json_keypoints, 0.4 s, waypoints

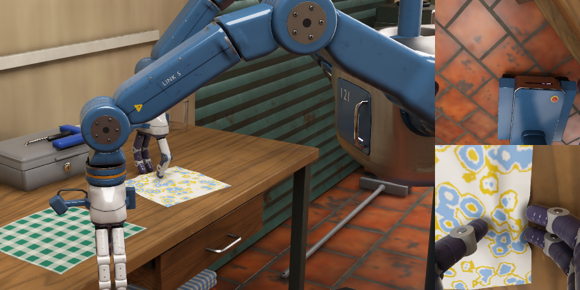R 512 -382 21, 1 0 -100, 52 -86 0, 34, tips 0 -26 145, 12 25 147, -12 24 147. L 660 225 70, 0 0 -100, 0 -100 0, 126, tips 0 75 145, 12 -74 147, -12 -74 147. Camera 717 1200 567, -21 -93 -29, -98 22 1
{"right": {"points": [510.9, -381.7, 141.3, 497.8, -358.9, 21.2, 525.6, -404.8, 21.4], "thumb": [0.0, -26.4, 144.9], "index": [11.5, 24.8, 146.9], "middle": [-11.5, 24.1, 147.2]}, "left": {"points": [659.8, 225.0, 190.0, 659.9, 152.0, 70.0, 659.8, 298.1, 70.1], "thumb": [0.0, 75.2, 145.4], "index": [11.5, -74.1, 146.5], "middle": [-11.5, -74.1, 146.5]}}

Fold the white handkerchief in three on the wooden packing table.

{"right": {"points": [510.7, -382.4, 134.7, 497.6, -359.4, 14.8, 524.2, -404.6, 14.7], "thumb": [0.0, -25.4, 145.9], "index": [11.5, 24.7, 146.9], "middle": [-11.5, 24.3, 147.1]}, "left": {"points": [659.7, 225.2, 190.1, 660.0, 152.3, 70.1, 659.9, 298.4, 70.2]}}
